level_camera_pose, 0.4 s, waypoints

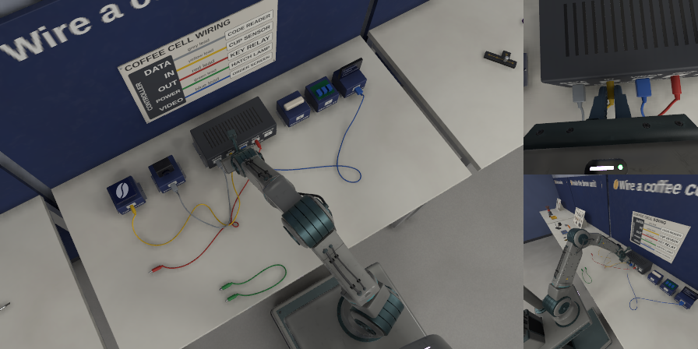R -106 1391 604, -25 86 44, 87 0 49, 10. Base. Camera 1441, -1 93 36, 100 1 0
R474848401475586544587500549010 B500500500

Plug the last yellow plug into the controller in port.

R473848401475586544587500549023
